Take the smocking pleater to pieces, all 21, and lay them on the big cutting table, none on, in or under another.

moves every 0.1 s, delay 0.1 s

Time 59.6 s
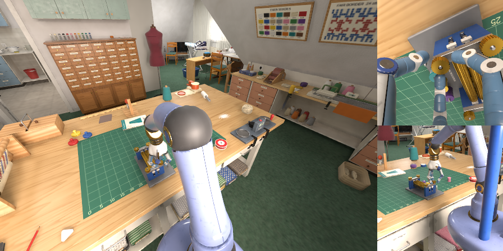C537 R463646365500600499413501549036t500474647i523513647m477513647e499543303

R500499500500548500500
R500500500500548500500
R501500500500549500500
R500500500500549501500
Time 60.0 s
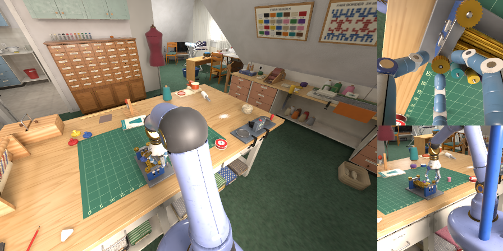C537 R463646366499600499468501595036t500474647i523513647m477513647e497544302

R500500500500548501500
R500500500500548500500
R501500500500549500500
R501500500500549500500
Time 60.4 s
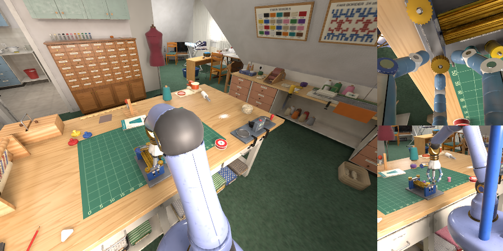C537 R464646366498600500538501593036t500474647i523513647m477513647e495544300

R500500500500549500500
R500500500500549500500
R500500500500548500500e490501495
R500499500500548500500
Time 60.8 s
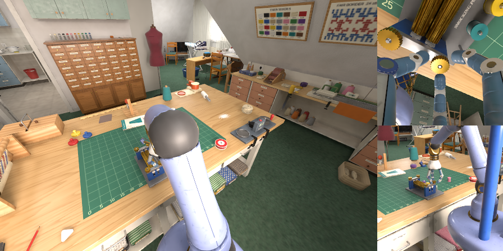C537 R465646366499600501590501544036t500474647i523513647m477513647e492544299

R499499500500548500500
R500500500500548500500
R501500500500549499500
R500500500500548499500
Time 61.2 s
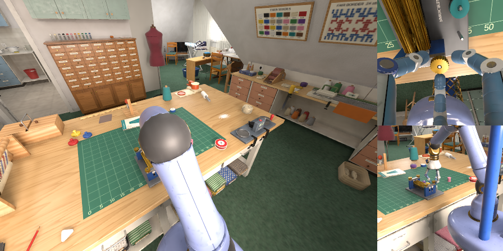C537 R466646365500600501596501474036t500474647i523513647m477513647e488545297

R500500500500548500500
R500500500500543500500
R500500500500537500500
R500500500500529500500
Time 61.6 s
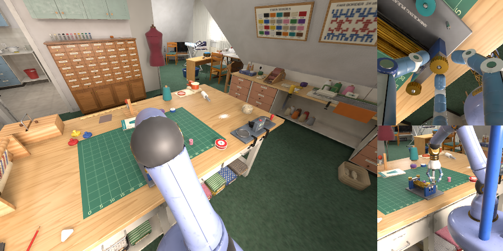C537 R465646364501600501562501421036t500474647i523513647m477513647e485545296

R501500500500520500500
R500500500500511500500
hold
hold
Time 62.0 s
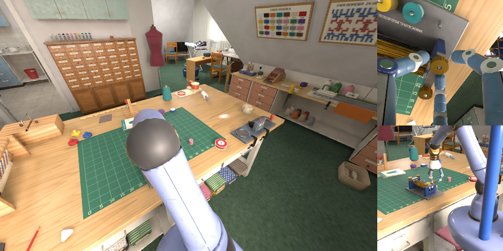C537 R465646364501600501545500411036t500474647i523513647m477513647e484546296

hold
Rt500505500i495497500m505497500
hold
Rt500506500
Rt500506500i495497500m505497500
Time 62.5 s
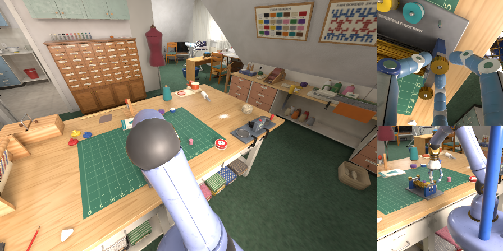C537 R465646364501600501545501411027t500479647i519511647m481511647e484546296

Rt500505500i495497500m505497500
Rt500500499i495497500m501500500
Rt500502499i498499499m502499499
Rt500508497i493496496m509495496
Rt500513495i488493493m515491493
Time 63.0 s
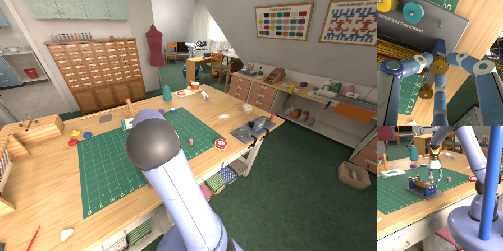C537 R465646364501600501545501411022t500481647i516509647m482510647e484546295

Rm514492493
Rm513492493
R501499500500496500500
R501499500500489500500
R501500500500480500500
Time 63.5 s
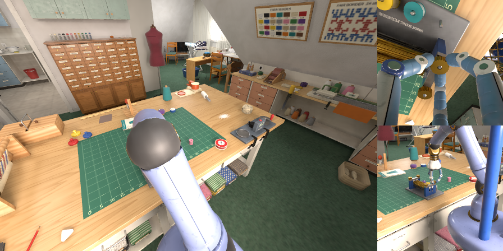C537 R465646364501600501552501414020t500482647i515509646m483509647e485546296

R501499500500471500500
R501499500500463500500i489492494m514492493
R500499500500456500500t500513495i487491493m516491492
R500499500500452500500t500514494i486490492m517491491
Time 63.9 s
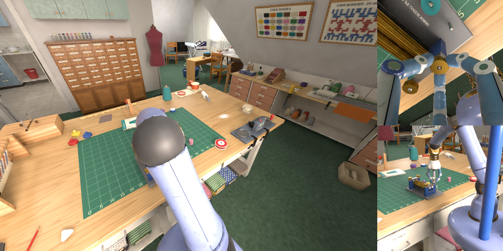C537 R466646365500600501588500452020t500482647i514509646m483509647e487545297

R501499499500451500500t500515493i486489491m518490490
R501499499500451500500
R501499499500451500500
R501499500500451500500
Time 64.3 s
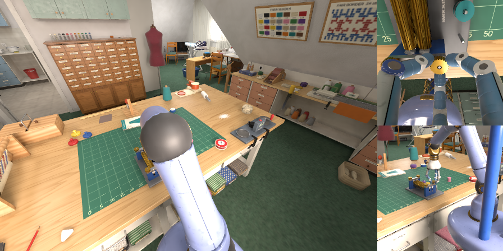C537 R465646366499600501599500514020t500482647i515509646m484509647e490544298

R501499500500452500500
R501498500500451500500
R501498499500451500500
R501498499500451500500
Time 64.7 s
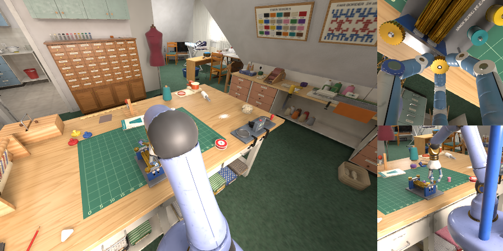C537 R464646366499600501558500582020t500482647i515509646m484509647e494544300

R501498499500452500500
R501498500500451500500
R500498500500451500500
R500498500500451500500
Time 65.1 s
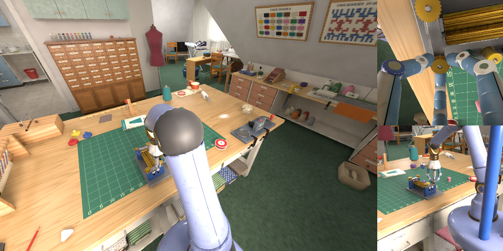C537 R463646366499600500489500599020t500482647i516509647m484509647e496543301

R501498500500451500500
R501498499500452500500
R501498499500451500500
R501498499500451500500
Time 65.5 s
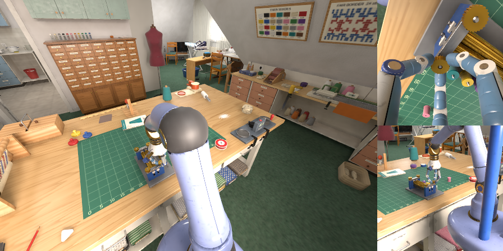C537 R463646365499600499426500567020t500482647i515509647m484510647e499543302

R501498500500451500500
R501498500500451499500
R501498500500451499500
R501498500500451500500
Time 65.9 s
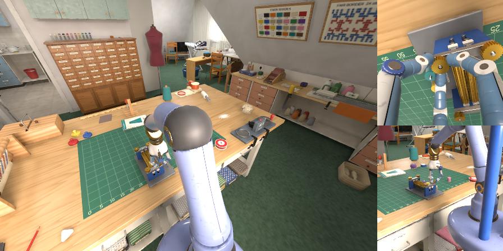C537 R463646364501600499401501510020t500482647i515509647m484510647e500543303

R501498500500451500500i484488490m516488490
R501498500500451500500
R501498500500452500500
R501497500500451500500
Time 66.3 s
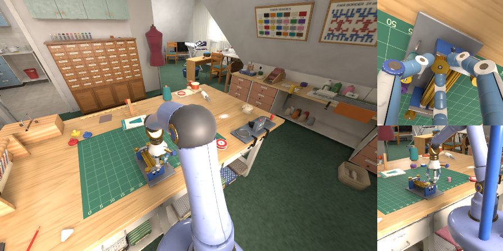C537 R464646363501600499424501434020t500482647i515509647m484509647e503544305

R501498500500451500500
R501498500500452500500
R501497500500452500500
R501497500500454500500
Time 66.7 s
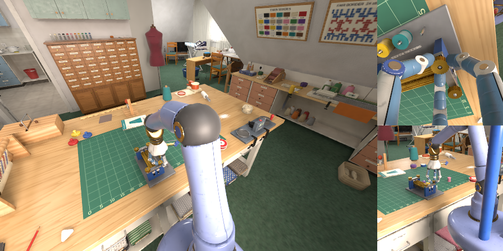C537 R465646363502600500487500401020t500482647i515510646m483509647e506544306

R501497500500459500500i486487491m517490490
R501497500500467500500
R500497500500475500500
R501498500500485500500
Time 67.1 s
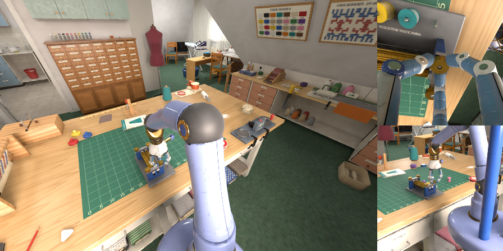C537 R465646364501600501537500407020t500482647i515509647m483509647e507544308

R501498500500493500500
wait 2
R500499500t500511495i489490493m513492493
R500500500t500504498i496497498m505497498
Rt500499500i501500500m499500500
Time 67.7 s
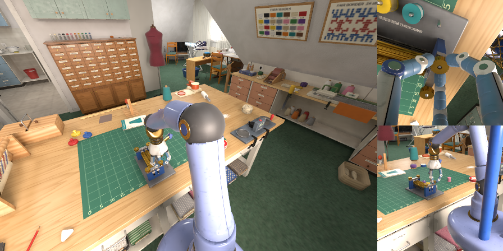C537 R465646364501600501543500410021t500482647i515509647m483509647e507544308

R500500500500502500500t500499500i501501500m499501500
R500500500500508500500t500498500i502501500m499501500
R500500500500515500500t500498500i502501500m498501500
R500500500500524500500t500494500i505502500m495502500
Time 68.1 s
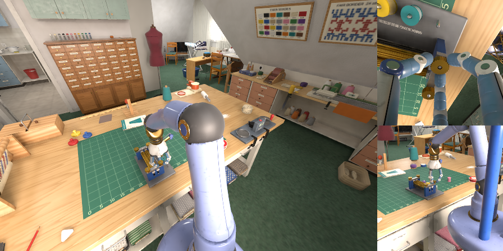C537 R465646364501600501532500405026t500479647i517511647m481511647e507544308

R500500499500533500500i506502500m495503500
R500500499500541500500m497502500
R500499499500545500500
R500499500500548500500
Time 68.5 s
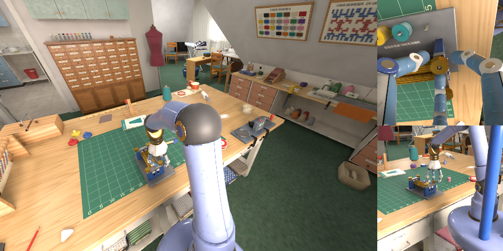C537 R464646363501600500475500403036t500474647i522513647m477513647e505544306

R500500500500549500500m500500499
R500500500500549500500
R499500500500549500500
R500500500500548500500
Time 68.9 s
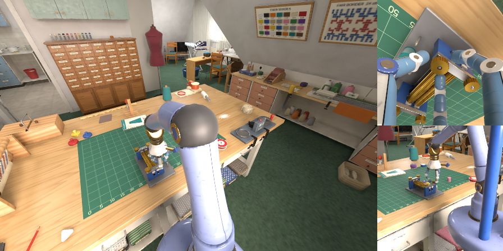C537 R463646363501600499417500445036t500474647i523513647m477513646e503543305

R500500501500548500500
R500500501500549500500
R500499500500549500500
R500499500500549500500
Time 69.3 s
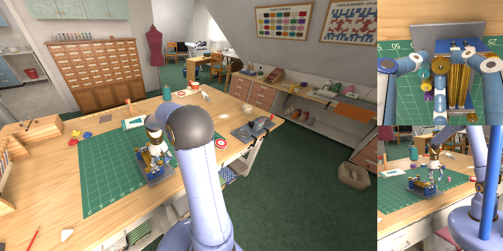C537 R463646364500600499401500514036t500474647i523513647m477513646e500543303

R500500500500548500500
R500500500500548500500
R500500499500548500500
R500500499500549500500
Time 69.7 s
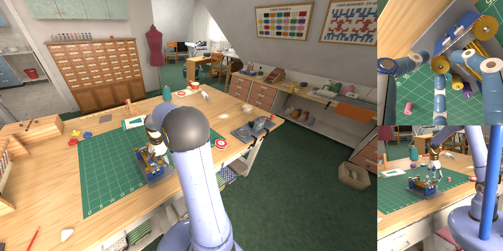C537 R463646365499600499435500576036t500474647i523513647m477513646e498543302

R500500500500549500500
R500500500500548500500
R500499500500548500500
R500499500500549500500
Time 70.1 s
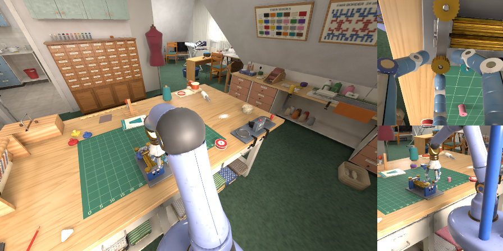C537 R463646366499600500502501600036t500474647i523513647m477513646e496544301

R500500500500549501500
R500500500500549500500
R500499500500549500500
R500500500500549500500
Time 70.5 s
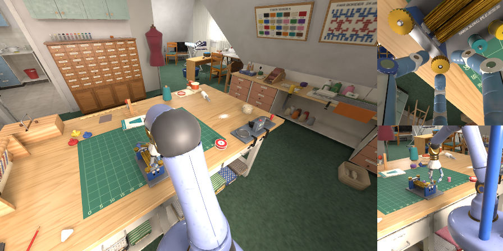C537 R464646366499600500561501579036t500474647i523513647m477513646e494544300

R500500500500549500500
R500500500500549500500
R500500500500548500500e490501494
R500500500500548500500
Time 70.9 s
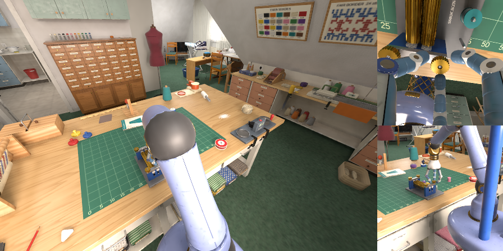C537 R465646366499600501599501510036t500474647i523513647m477513646e490544298

R500500500500549499500
R501500500500549499500
R500499500500548500500
R500499500500543500500
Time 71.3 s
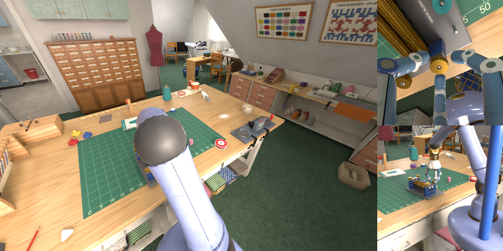C537 R465646365500600501581500442036t500474647i523513647m477513646e487545297

R500500500500537500500
R500501500500529500500
R500500500500520500500
R500500500500511500500
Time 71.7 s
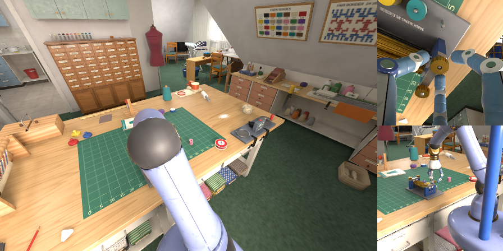C537 R465646364501600501548500412036t500474647i523513647m477513646e484546296

hold
hold
hold
Rt500506499i495497499m504498500
hold
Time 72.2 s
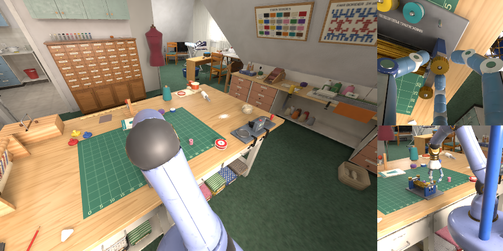C537 R465646364501600501545500411035t500475647i522513647m477513646e484546295

Rt500506500i495497500m504498500
Rt500505500i496498500m504498500
Rt500505500i496498500m504498500
Rt500500499i496498500m504498500
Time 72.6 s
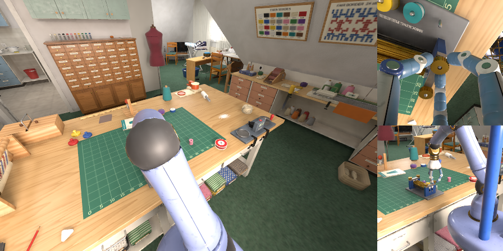C537 R465646364501600501545500411023t500481647i517510647m482511647e484546295

Rt500502499i499499499m501499499
Rt500507497i493496496m507496496
Rt500513495i487493493m512492493
Rt500515493i484491491m516490491
Rt500514494
hold
Rm514490492
Ri486490492
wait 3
R500498499
hold
hold
R501498500500493500500
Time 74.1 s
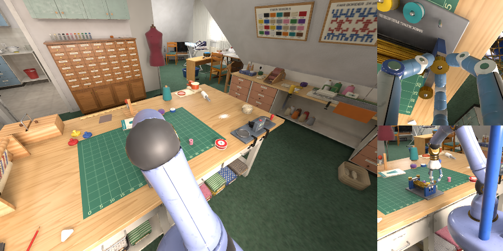C537 R465646364501600501545501411020t500482647i515509646m484510646e484546295

R501498500500484500500
R501498500500474500500
R500498500500467500500
R500498499500460500500
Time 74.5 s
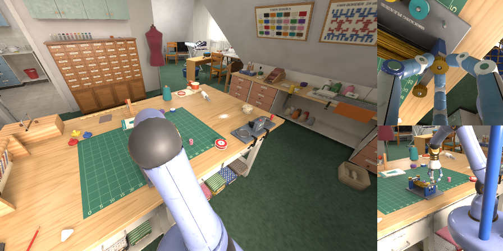C537 R466646364500600501568501427020t500482647i515509646m484509646e486545296

R500498499500454500500
R501498499500452500500
R501498499500451500500
R501498499500451500500t500514493i487489492
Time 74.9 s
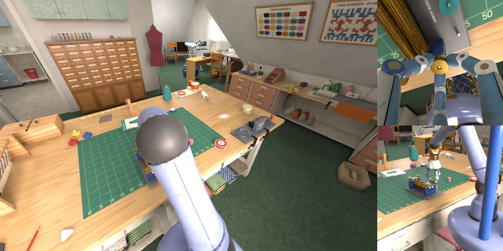C537 R465646365500600501599500486020t500482647i515509646m484509646e490544298

R501498499500451500500
R501498499500451500500
R500498499500451500500
R500498499500452500500m512491493
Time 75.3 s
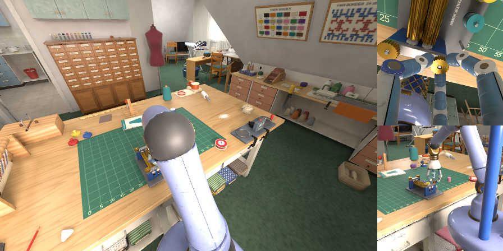C537 R465646366499600501583500555020t500482647i516508646m484509646e492544299

R500498499500451500500
R501498499500451500500
R501497499499451500500
R500499500499451500500
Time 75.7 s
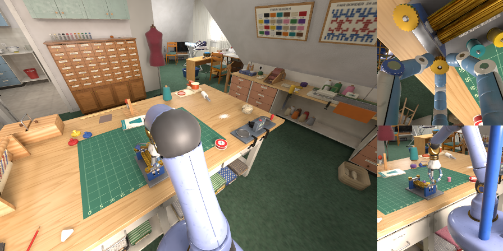C537 R464645366498600500525500597020t500482646i516509646m484510646e495543300

R500500500500451500500
R501500500500451500500
R501499500500452500500
R501500500500451500500
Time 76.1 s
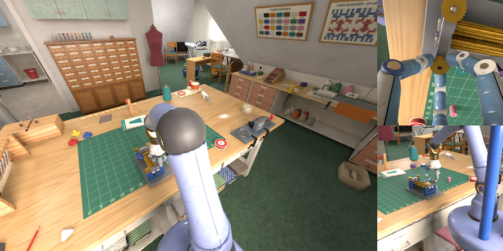C537 R463645366499600499455500589020t500482646i516509646m484510646e498543302

R501499499500451500500
R501499499500451500500i486489491m512489493
R501499500500451500500
R501499500500451500500
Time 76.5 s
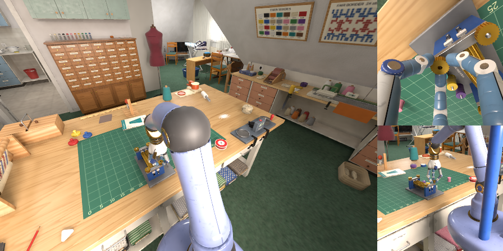C537 R463645364500600499407500537020t500482646i515509646m484510646e500543303

R501499500500451500500
R501500500500452500500
R501500500500452500500
R501500500500451500500
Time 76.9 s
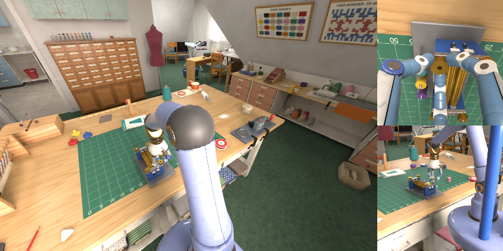C537 R463645364501600499406500466020t500482646i515509646m484510646e502543304

R500499500500451500500
R500499500500451500500
R500500500500451500500i488488492
R500500500500452500500
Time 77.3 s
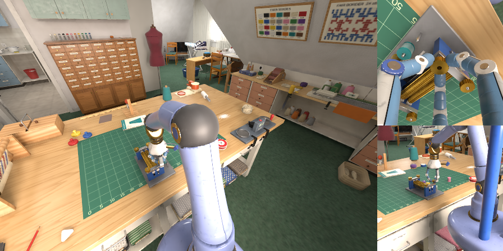C537 R464645363501600499453500412020t500482646i515509646m484509646e504544306

R501500500500452500500
R501499499501457500500
R500499500501463500500
R500499500500471500500
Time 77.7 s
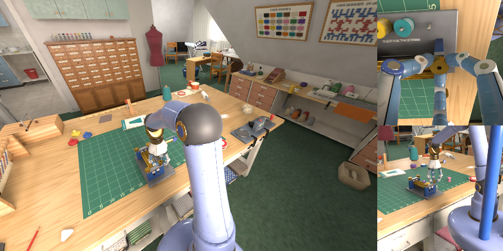C537 R465645363501600501518501402020t500482647i515508646m484509646e507544307

R500500500499479500500
R500500500500489500500
hold
R500499500
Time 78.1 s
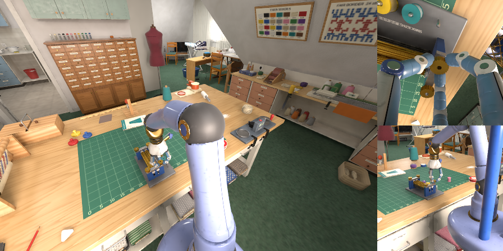C537 R465645364501600501543501410020t500482647i515508646m484509646e507544307

hold
hold
R500498500
R500497500
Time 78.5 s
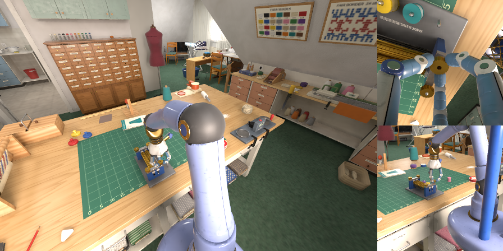C537 R465645364501600501542501409020t500482647i515508646m484509646e507544307

R500496500
R500496501
R500495501
R501493500
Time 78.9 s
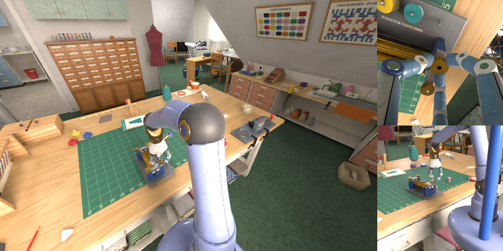C537 R465643364501600501542501409020t500482647i515508646m484509646e507544307

R501492500
R500494500
R500495500
R500496500
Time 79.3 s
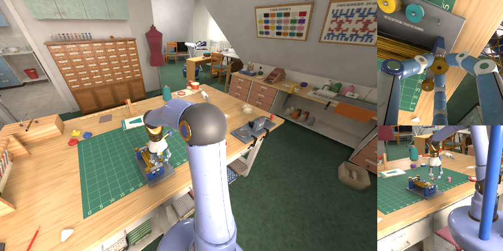C537 R465641364501600501542501409020t500482647i515508646m484509646e508543305

R500497500
Ri488489493m512489493
hold
hold
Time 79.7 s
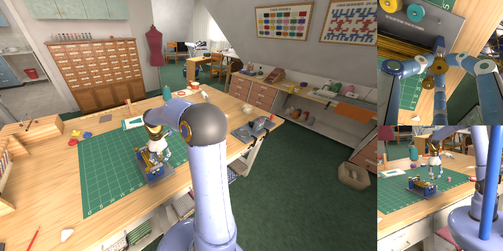C537 R465640364501600501542501409020t500482647i515508646m484509646e508543305

R502499501500502500500
R504499503500505500500
R507499505500508500500
R509499507500511500500
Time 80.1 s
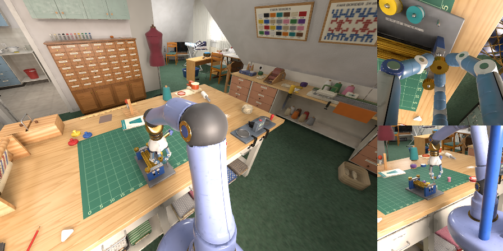C537 R466640365501600501538501407020t500482647i515508646m484509646e508543305

R511498509500514500500
R513498511500516500500
R514498512500517500500
R515498513500518500500
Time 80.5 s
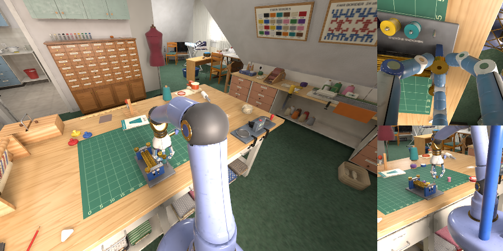C537 R471639369501600501517501401020t500482647i515508646m484509646e509543306

R515499513500518500500
R515500513500518500500
R516502514500519500500
R516503515500519500500
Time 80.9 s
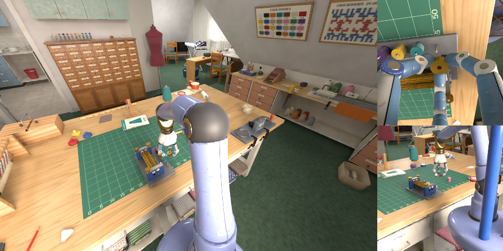C537 R477639374501600500490500401020t500482647i515508646m484509646e510544309

R516504516501519499500
R516504515501518499500
R516503515500519500500
R515503516500519500500
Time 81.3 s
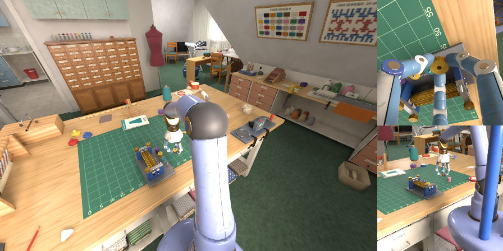C537 R484640381502600500462501407020t500482647i515508646m484509646e511546313

R515504516500518500500
R515504516501519500500
R516504515501519500500
R517504515500518500500i489488493m511489493
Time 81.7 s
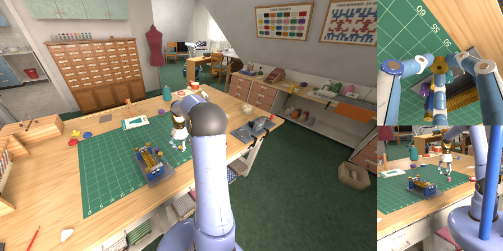C537 R490642388501600500438501422020t500482647i515508646m484509646e511549317

R516503515500518500500
R516503516501519500500
R515504516501519500500
R515504517500518500500
